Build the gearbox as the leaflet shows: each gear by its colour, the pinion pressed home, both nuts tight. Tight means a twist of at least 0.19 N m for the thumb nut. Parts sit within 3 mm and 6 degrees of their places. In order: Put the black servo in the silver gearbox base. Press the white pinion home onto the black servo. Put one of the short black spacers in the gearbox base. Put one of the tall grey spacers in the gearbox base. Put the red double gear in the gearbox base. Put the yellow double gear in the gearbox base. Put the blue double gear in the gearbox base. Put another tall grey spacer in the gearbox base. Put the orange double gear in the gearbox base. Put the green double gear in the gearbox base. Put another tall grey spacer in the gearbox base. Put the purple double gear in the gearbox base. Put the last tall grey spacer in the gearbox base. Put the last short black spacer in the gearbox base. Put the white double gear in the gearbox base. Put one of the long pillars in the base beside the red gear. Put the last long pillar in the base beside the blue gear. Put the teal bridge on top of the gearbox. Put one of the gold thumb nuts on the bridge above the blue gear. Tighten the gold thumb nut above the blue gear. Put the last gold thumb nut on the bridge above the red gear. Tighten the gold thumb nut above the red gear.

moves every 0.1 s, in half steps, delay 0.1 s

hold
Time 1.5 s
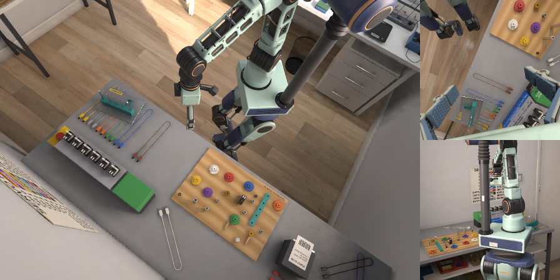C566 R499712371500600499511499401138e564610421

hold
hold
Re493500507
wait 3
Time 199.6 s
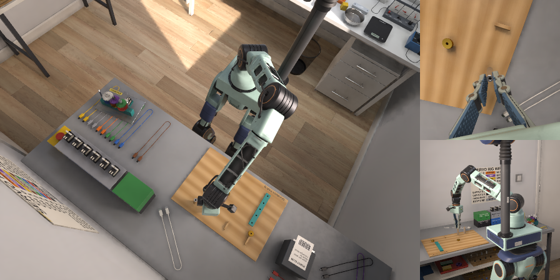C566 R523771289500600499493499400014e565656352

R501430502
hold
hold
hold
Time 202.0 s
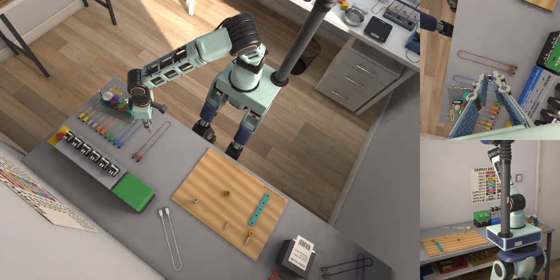C566 R455740373500600499495499400014e532627385

R423494595
R424494592
R431496585501498502500
R438498577e450524519
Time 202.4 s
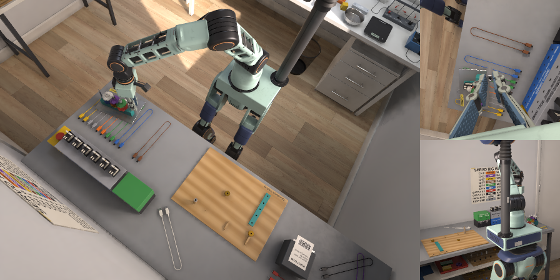C566 R438738394500600499495499400014e519630391

R449500562
R461500548
R476502532
R486504518
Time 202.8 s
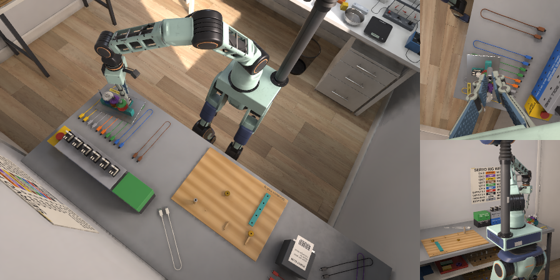C566 R428739406500600499496499400014e509635395

R493504507
hold
hold
hold
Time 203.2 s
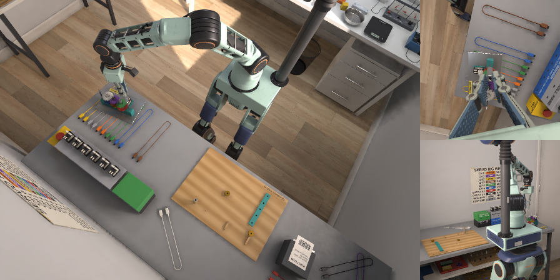C566 R427739408500600499496499400014e507636396

R499502498
R497504500
R497508500
R500510500
R500510500
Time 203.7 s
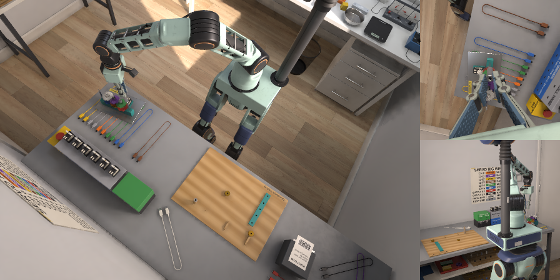C566 R426740408500600499496499400014e507636396

R500506500
R500504500
hold
hold
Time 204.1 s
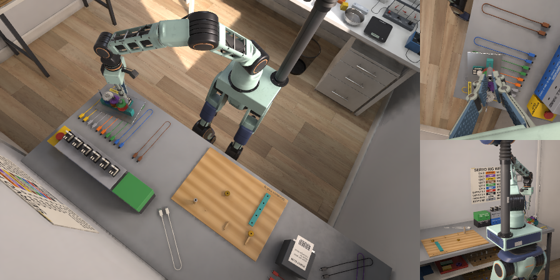C566 R427742408500600499496499400014e506637396

hold
R500514500
R500530500
R500550500
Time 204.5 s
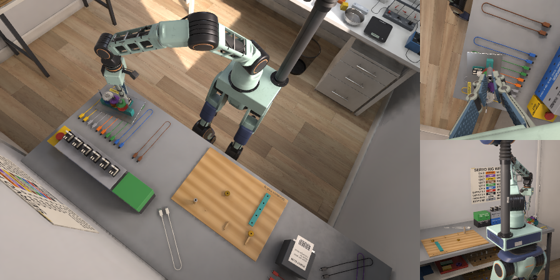C566 R427744408500600499496499400014e506637396

R501566502
R501564502
R500552500
R500534500
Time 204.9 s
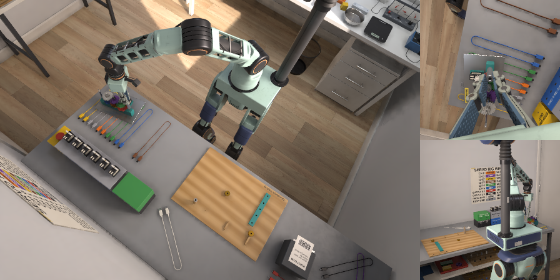C566 R427757408500600499496499400014e502642395

R498520501500500500515
R499508498500500500506
hold
hold
